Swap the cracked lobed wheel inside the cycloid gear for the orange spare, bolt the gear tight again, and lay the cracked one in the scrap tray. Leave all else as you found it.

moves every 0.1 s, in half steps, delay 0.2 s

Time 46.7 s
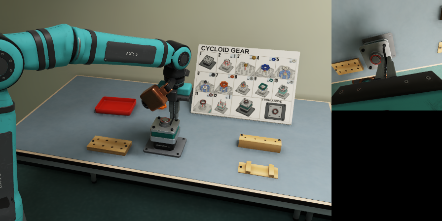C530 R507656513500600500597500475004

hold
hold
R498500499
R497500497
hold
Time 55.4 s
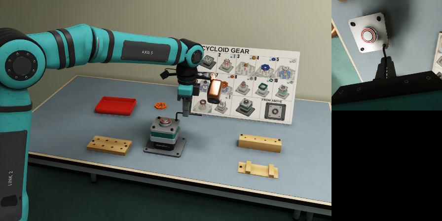C530 R517656520500600500520500598004

R497500507501472498500
R497500512501460498500
R497500512500456500500
R496500514500456500500
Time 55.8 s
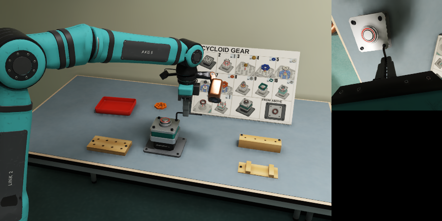C530 R517656521500600500513500599004

R496500514502456501500
R494500513502456501500
R495500511502454501500
R493500510500454500500
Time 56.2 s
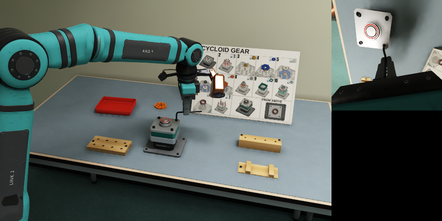C530 R517656523500600500488500599004

R493498510500456500500
R491498509500456500500
R491498509500456500500
R491498509502456501500
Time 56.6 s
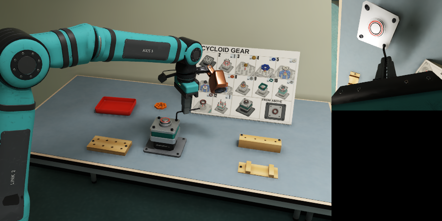C530 R516656525500600500462500592004

R490500508502456501500
R490500508502456501500
R490500508500456500500
R488500508500456500500
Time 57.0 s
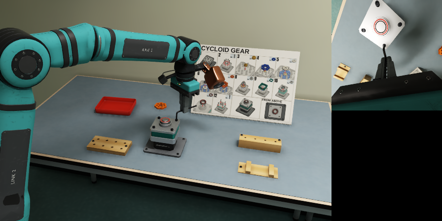C530 R515656527500600500439500580004

R488500508500456500500
R487500505500456500500
R487498505500456500500
R485498504500456500500
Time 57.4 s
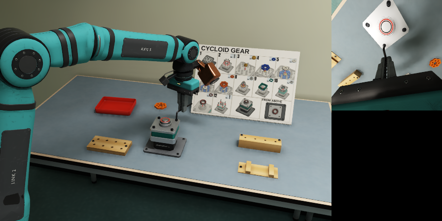C530 R514656528500600500421500561004

R486498502502454501500
R484498501502454501500
R484498501500456500500
R484498501500456500500
